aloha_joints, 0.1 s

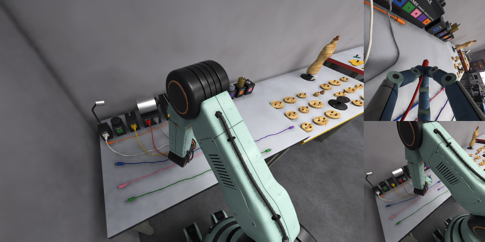R joints -14 39 131 67 -72 60, 454 -98 76, 58 -74 -34, -60 -67 44, 0, tips 0 -9 148, 4 3 148, -10 5 148. Torso joints 255. Base. Camera 47 181 681, 62 -24 -75, -37 -93 0
[-0.245, 0.675, 2.282, 1.168, -1.248, 1.040, 0.00, 0.000, -0.009, 0.148, 0.004, 0.003, 0.148, -0.010, 0.005, 0.148, 0.255, 0.000, 0.000, 0.000]

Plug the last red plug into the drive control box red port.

[-0.231, 0.684, 2.316, 1.021, -1.294, 1.075, 0.00, 0.000, -0.002, 0.145, -0.005, -0.002, 0.143, 0.000, -0.001, 0.142, 0.255, 0.000, 0.000, 0.000]
